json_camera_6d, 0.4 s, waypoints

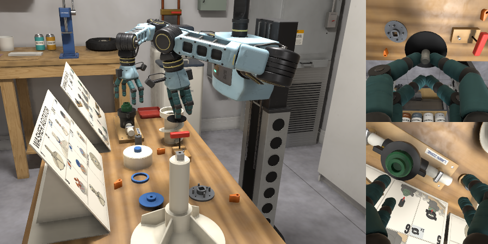R -219 -100 1339, -2 93 37, 72 27 -64, 96, tips 19 -56 131, 19 56 131, -19 55 131, -19 -56 131. L -1 -33 1005, 18 89 41, -27 -36 89, 7, tips 19 9 130, 19 -14 131, -19 -7 130, -19 4 130. Base. Camera 568, 2 -93 -37
{"right": {"position": [-0.219, -0.100, 1.339], "rotation": [0.693, -0.251, 0.676, 0.721, 0.270, -0.638], "gripper": 0.096, "thumb": [0.019, -0.056, 0.131], "index": [0.019, 0.056, 0.131], "middle": [-0.019, 0.055, 0.131], "ring": [-0.019, -0.056, 0.131]}, "left": {"position": [-0.001, -0.033, 1.005], "rotation": [-0.945, 0.271, -0.181, -0.273, -0.357, 0.893], "gripper": 0.007, "thumb": [0.019, 0.009, 0.130], "index": [0.019, -0.014, 0.131], "middle": [-0.019, -0.007, 0.130], "ring": [-0.019, 0.004, 0.130]}, "base": [0.000, 0.000, 0.000]}

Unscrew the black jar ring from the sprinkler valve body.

{"right": {"position": [-0.242, -0.093, 1.396], "rotation": [0.961, -0.084, 0.265, 0.277, 0.359, -0.892], "gripper": 0.097, "thumb": [0.019, -0.057, 0.131], "index": [0.019, 0.057, 0.131], "middle": [-0.019, 0.056, 0.131], "ring": [-0.019, -0.057, 0.131]}, "left": {"position": [-0.001, -0.033, 1.005], "rotation": [-0.945, 0.271, -0.181, -0.273, -0.356, 0.894], "gripper": 0.000, "thumb": [0.019, 0.003, 0.128], "index": [0.019, -0.004, 0.127], "middle": [-0.019, 0.001, 0.126], "ring": [-0.019, -0.004, 0.126]}, "base": [0.000, 0.000, 0.000]}
